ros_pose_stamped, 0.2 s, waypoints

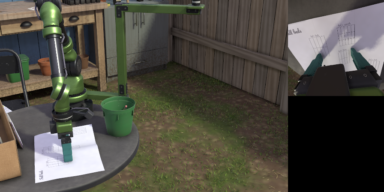R 307 102 15, 0 0 -100, -88 -47 0, 94. Camera 1280 587 674, -90 -19 -40, -21 98 -1
pose: {position: {x: 0.3073, y: 0.1019, z: 0.0151}, orientation: {x: 0.858, y: -0.513, z: 0.001, w: 0.000}}
gripper: {position: 0.0936}

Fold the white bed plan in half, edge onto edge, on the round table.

pose: {position: {x: 0.3072, y: 0.1019, z: 0.0131}, orientation: {x: 0.858, y: -0.513, z: 0.001, w: 0.000}}
gripper: {position: 0.0940}
